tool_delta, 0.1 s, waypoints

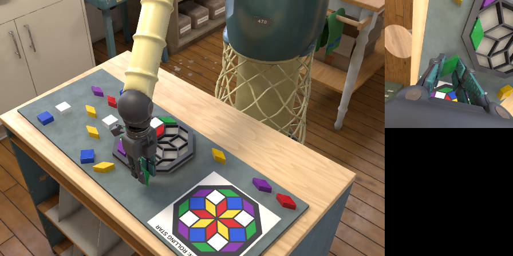R -144 900 840, 1 100 0, 70 0 71, 27. Base. Camera 987, -1 66 75, 100 1 0

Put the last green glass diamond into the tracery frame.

R498532496499501517493 B500500500
